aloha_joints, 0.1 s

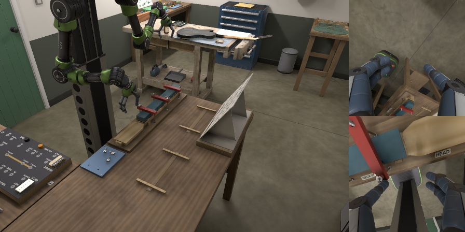R joints -9 -25 127 37 -86 114, 313 -115 982, 0 0 -100, -21 -98 0, 78, tips 0 -48 146, 12 48 147, -12 48 146. L joints 98 19 110 39 -108 131, 78 700 1148, 0 0 -100, 87 50 0, 71, tips 0 45 145, 12 -43 146, -12 -44 146. Torso joints 782. Base. Camera 1129 -1088 1787, -39 72 -57, 88 48 2
[1.713, 0.336, 1.927, 0.676, -1.878, 2.288, 0.57, 0.000, 0.045, 0.145, 0.012, -0.043, 0.146, -0.012, -0.044, 0.146, -0.164, -0.429, 2.220, 0.645, -1.509, 1.997, 0.62, 0.000, -0.048, 0.146, 0.012, 0.048, 0.147, -0.012, 0.048, 0.146, 0.782, 0.000, 0.000, 0.000]

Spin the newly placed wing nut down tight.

[1.713, 0.336, 1.926, 0.675, -1.878, 2.288, 0.57, 0.000, 0.046, 0.145, 0.012, -0.043, 0.146, -0.012, -0.043, 0.146, -0.167, -0.427, 2.219, 0.645, -1.509, 1.997, 0.66, 0.000, -0.053, 0.145, 0.012, 0.048, 0.147, -0.012, 0.049, 0.146, 0.782, 0.000, 0.000, 0.000]
